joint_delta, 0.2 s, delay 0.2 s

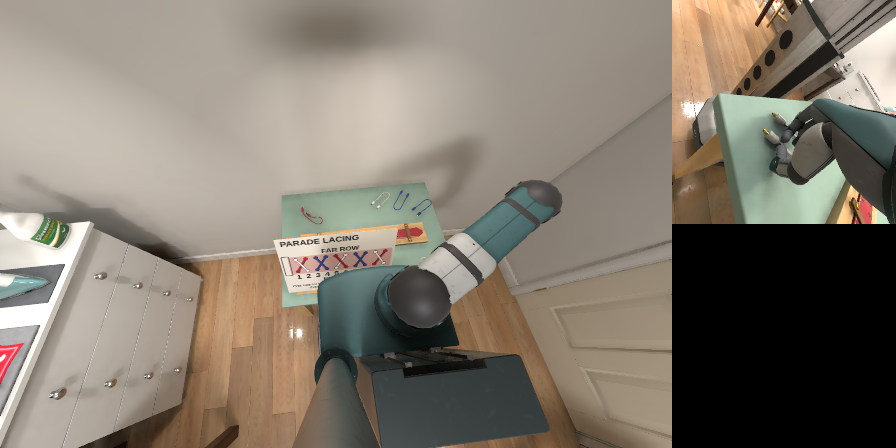R joints 60 80 85 53 170, 229 -313 1, 8 7 -99, -61 79 1, 1, tips 18 35 107, 19 58 108, 7 44 74. Torso joints 833. Base. Head -6 63. Camera 3 166 965, 45 -4 -89, -10 -100 0

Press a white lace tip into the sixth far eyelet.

R500510490498500499t500504500i501492500m500500500 B500500500
